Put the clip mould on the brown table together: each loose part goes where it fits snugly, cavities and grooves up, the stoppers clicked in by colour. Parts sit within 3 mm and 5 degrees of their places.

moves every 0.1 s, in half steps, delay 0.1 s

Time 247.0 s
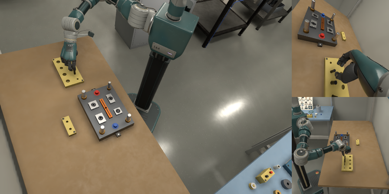C554 R446724441500600499501499400024t515527624i523566625m507567625r490541566l479539560e472664541

hold
hold
R503500499
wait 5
R501498496
hold
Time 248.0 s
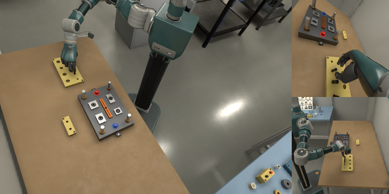C554 R446726441500600500501500400024t515527624i523566625m507567625r490541566l479539560e472664540

hold
R503500499
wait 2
R504508501
R503516503
R503522503
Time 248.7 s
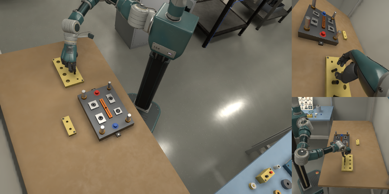C554 R446727441500600500501500400024t515527624i523566625m507567625r490541566l479539560e471664540

R504524500
R503522499
R503518499t500502500i500497500m500497500
R502512501t500504500i500495500m500495500
R503506499t500504500i500495500m500495500
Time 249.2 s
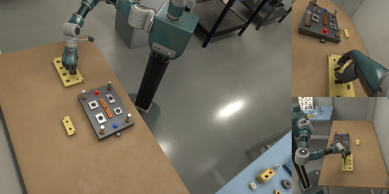C554 R446733441500600500501500400022t515528624i523565625m507565625r490541566l479539560e471663539

R501502498t500504500i500495500m500494500
Rt500504500i500495500m500494500
Rt500504500i500495500m500494500
Rt500504500i500494500m500494500
Rt500504500i500494500m500494500
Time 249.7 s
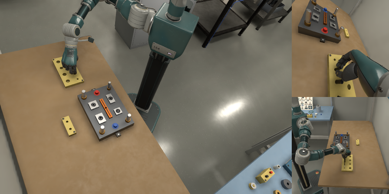C554 R446734441500600500501500400006t515535624i524556626m507556626r490541566l479539560e470663539

Rt500504500i500494500m500495500
Rt500503499i500498499m500498499l500500499
Rt501508497i499498498m499498497r500500498l500500497
Rr500500497
R503492499t501510498i499495499m499495498
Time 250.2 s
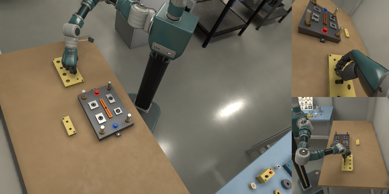C554 R446734441500600500501500400003t515536624i524554626m506554625r490541565l479539558e470663539

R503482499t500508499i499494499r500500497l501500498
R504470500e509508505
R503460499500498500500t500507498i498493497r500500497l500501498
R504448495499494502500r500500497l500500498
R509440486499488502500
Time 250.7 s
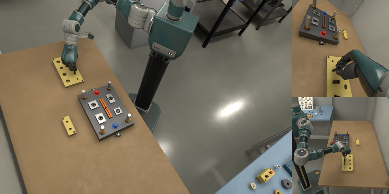C554 R446727441500600500502500400001t515537625i524554626m506552625r490541561l479540555e472664540

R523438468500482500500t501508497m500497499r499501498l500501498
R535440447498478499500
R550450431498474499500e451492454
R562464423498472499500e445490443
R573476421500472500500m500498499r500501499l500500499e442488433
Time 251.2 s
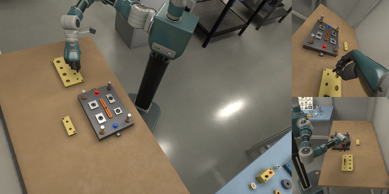C554 R454712429500600498521498402000t515539624i523552625m506551625r490541558l478541553e465662534

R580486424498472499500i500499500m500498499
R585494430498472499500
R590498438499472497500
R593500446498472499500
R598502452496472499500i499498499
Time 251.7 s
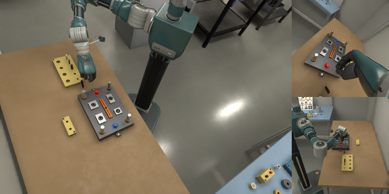C554 R478710409501600498547498412000t515541623i523551625m506550625r490542557l478541552e448655509

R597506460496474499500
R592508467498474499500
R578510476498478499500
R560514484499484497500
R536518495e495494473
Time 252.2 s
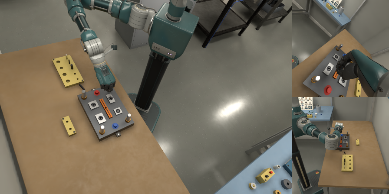C554 R498712401502600497564496423000t515541623i523551625m506550625r490542557l478541552e443651492

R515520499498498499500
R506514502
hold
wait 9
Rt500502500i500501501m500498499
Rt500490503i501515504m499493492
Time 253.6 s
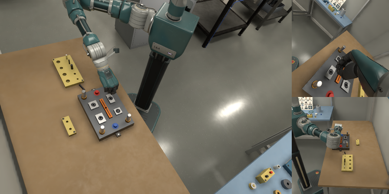C554 R501715400503600496566495425000t515541623i523551625m506550625r490542557l478541552e442650487

Rt500474504i499533504m499487475r500500502l501500501
Rt499462503i496543501m499491460r500500504l501499504
Rt500459498i492541495m501500460r500497505l500499503
Rt500469496m501505476r500498506l500499506
Rl500499504
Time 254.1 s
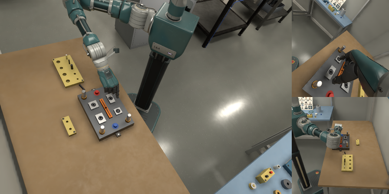C554 R501715400503600496566495425053t515500626i518597627m505540580r490541562l478540555e442650487

Rt500492498m500502497r500501503l501499504
Ri499505498r500500502
Rr500500501
R499492502500502500500t500505501i499496500
R490482498500506500500t500510501i500490500
R475478493502516501500t500512501i500490500
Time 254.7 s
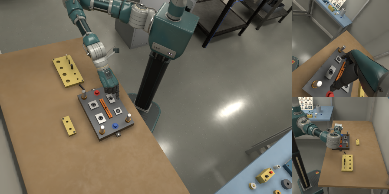C554 R500714400503600496565495424065t515491624i515598626m506543575r490540566l479539560e442650489

R457482488502528501500t500511499
R445488488501538503500t500511494i500494491
R439492492499540502500t500512487i500489483
R439492496500540500500t501512484i501489483
R439494502502540501500t501510487i501491489
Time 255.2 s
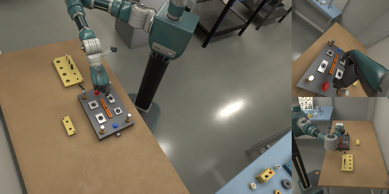C554 R487711398502600496540496409036t515511616i515581614m506543575r490540566l479539560e444651496

R440498511501540503500t501511493i501490497
R442500518501540503500t501510498i501489500
R445500526502540501500t501509499i501496500
R449502532502538501500t500504499i501496498m501500498r500500499l500500499e521516553
R455510540502538501500t499496500i500497500m501500500r500501500l500501500e524520554
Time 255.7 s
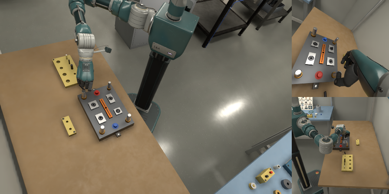C554 R472710401501600497508497400016t517524607i517568608m506543575r490540566l479539560e446653505

R460516544502540501500t500499500r500500501l500501500e526522555
R465522547502540501500t501501500i500498501m500500501r500500501l500500501
R473530548501540503500
R478538545502540501500t500504500i500499500
R482544540500540500500t500508497i501491496m500500498r500500498l500500498
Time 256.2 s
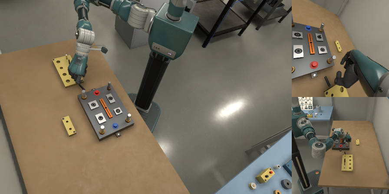C554 R461716413500600499472498404013t517526606i517565608m507543574r490540566l478539560e452657518

R487550534502538501500t500502500i500499500m500501500r500500499l500500499
R491556529502538501500i500501500
R494560521503540499500m500500501r500500501
R497560514501540498500e476484461
R500554506500532500500
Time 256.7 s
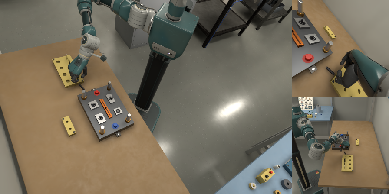C554 R457731422500600500437500422010t517529606i518564607m507544574r490540566l478539559e452657517

R503542503502518501500
R504524501
R504508501500502500500
R504500501
hold
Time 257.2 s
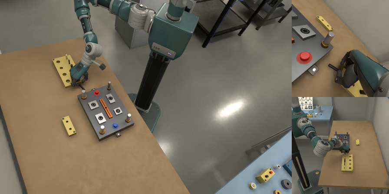C554 R457739422500600500429500430010t517529606i518565607m507543574r490540566l478539559e449656511

hold
hold
R502502501
R502506501
R502510501
R502510501
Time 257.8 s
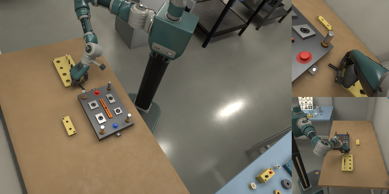C554 R457739423500600500429500430010t517529606i518565607m507543574r490540566l478539559e449656511

R502512501500502500500
R502512501
R502512501
R504510501
R504510501
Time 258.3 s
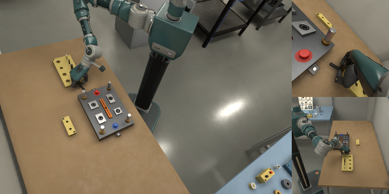C554 R457743423500600500428500431010t517529606i518565607m507543574r490540566l478539559e448656509

R502510501
R502510501
R502512501
R503510499
R503508499
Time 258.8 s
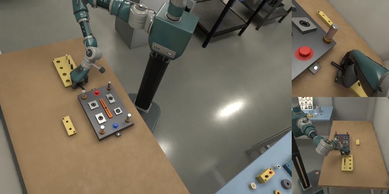C554 R457746423500600500428500430010t517529606i518565607m507543574r490540566l478539559e447656507

R504508501
R504508501
R502498501i500501501
R504498501
hold
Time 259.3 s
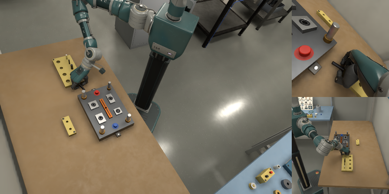C554 R457747422500600500428500431010t517529606i518565608m507543574r490540566l478539559e447656506

R504500501
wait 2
Rt500501500i500499500
Rt500505500i500495500
hold
Ri500495500
Ri500496500
Rt500501500i500496500
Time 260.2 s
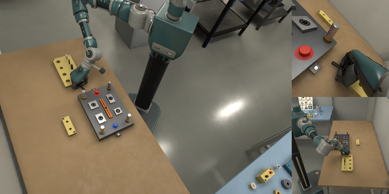C554 R457747423500600500428500431004t517533606i518561607m507543574r490540566l478539559e447656506

Rt500502500i500496500
Rt500503500i500496500
Rt500499500i500499500
Rt500501499i500498499m500500498r500500498l501500499
R504502501t501502498i501497498m500500497r500500497l501500497
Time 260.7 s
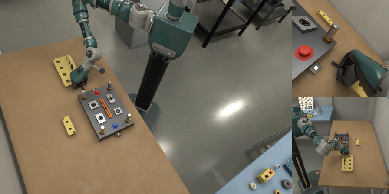C554 R457746422500600500428500430001t517534607i518557608m507543574r490540566l478539559e447656506

Rt501504498m500500497
Rm500500497r500500497
Ri500497499m500500497r500500497l501501498
Rm500500497l501501498
R502500501m500500497r500500497l500501498
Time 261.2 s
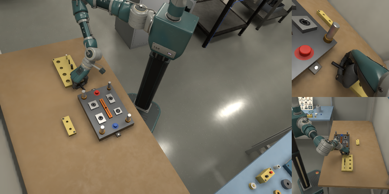C554 R457747423500600500428500431000t518535606i519556607m507543570r490540562l479539556e447656506

Rm500500497l500500498
hold
R502496501m500501498r500501498l500501498
R502490501
R502484501
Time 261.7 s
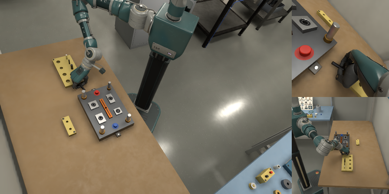C554 R457747423500600500428500430000t518535606i519556607m507544566r490540559l479540553e447656506

R502480501t500504499m500500499r499501499
R503472499
R504464500
R504458500
R502456501
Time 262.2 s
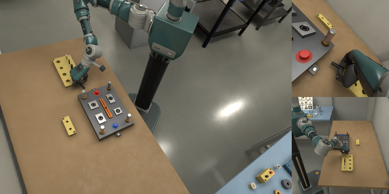C554 R457741423500600500428500431000t517535606i519556607m507544564r490541557l478541552e449655510

R502468501
hold
hold
hold
R502498501
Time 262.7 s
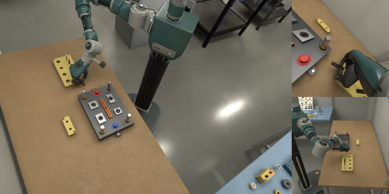C554 R457734423500600500428500431000t517535606i519557607m507544564r490541557l478541552e450655514

hold
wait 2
R502486501
R502474501501502503500
R497470501506506507500
R490476503511512511500
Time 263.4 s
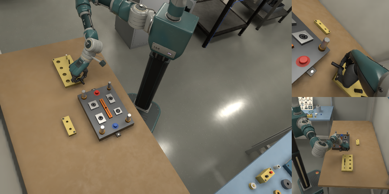C554 R456731423499600501427500431000t517535606i519557607m507544564r490541557l478541552e451655515

R484482502513516511500
R481488504513516511500
R479490505513516511500
R478490507515516512500
R480492507515516510500
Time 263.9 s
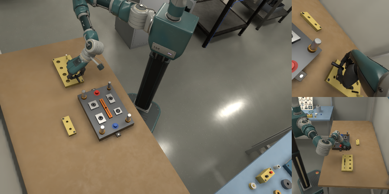C554 R451727424490599512418499442000t517535606i519557607m507544564r490541557l478541552e448655508

R480494507515516510500
R479496509515516510500
R481496512516516508500
R481496512516516508500
R481496512516516508500
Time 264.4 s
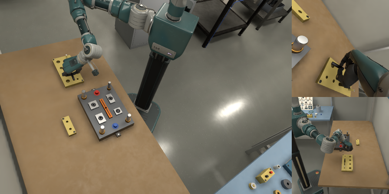C554 R445726427485595528411500455000t517535606i519556607m507544564r490541557l478541552e445654499

R480498514516516508500
R482498514516516508500
R482498514516516508500
R484500515517516506500
R483500517517516506500
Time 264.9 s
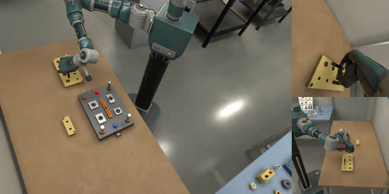C554 R439725431484589544405499468000t517535606i519557607m507544564r490541557l478541552e443654492

R482500519517516506500
R484500520516516504500
R486500520516516504500
R486500520518516505500
R486500520518516505500
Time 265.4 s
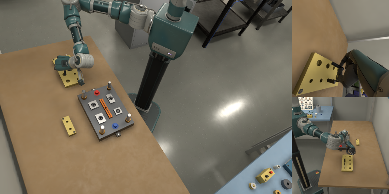C554 R434725437488581558402498482000t517535606i519556607m507544564r490541557l478541552e442654487

R486500520518516503500
R488500521516516502500
R490502522516516502500
R491502524518516503500e498496478
R491504524519516501500e497486475
